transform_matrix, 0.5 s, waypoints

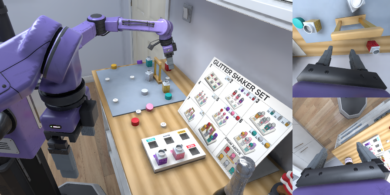R 334 -260 323, 0 0 -100, 0 100 0, 94. L 532 538 115, 23 2 -97, -13 99 -1, 54. Base. Camera 490 -527 654, -7 81 -59, 100 9 1
right matrix: -1.000 -0.001 0.001 0.334 -0.001 1.000 0.001 -0.260 -0.001 0.001 -1.000 0.323; gripper: 0.094
left matrix: -0.964 -0.128 0.235 0.532 -0.127 0.992 0.017 0.538 -0.235 -0.014 -0.972 0.115; gripper: 0.054
base: 0.000 0.000 0.000

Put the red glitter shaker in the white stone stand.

right matrix: -1.000 -0.001 0.000 0.334 -0.001 1.000 0.001 -0.261 0.000 0.001 -1.000 0.323
left matrix: -0.902 -0.400 0.162 0.524 -0.395 0.916 0.066 0.675 -0.175 -0.004 -0.984 0.094; gripper: 0.055
